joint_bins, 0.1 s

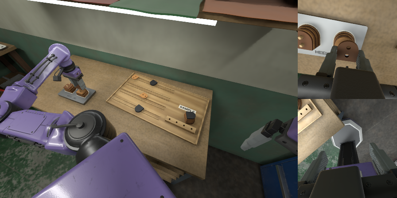R joints 168 25 54 114 5 -96 88, 326 -66 328, 0 0 -100, 0 -100 0, 94. L joints 97 135 89 93 -57 -114 24, 114 717 90, 0 0 -100, 47 -88 0, 44. Torso joints 707. Base. Head 50 51. Camera 99 59 597, 41 48 -78, 77 -64 0

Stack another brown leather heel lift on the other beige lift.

128 128 128 128 128 128 128 255 129 128 127 128 127 129 127 91 128 128 128 128 128 128
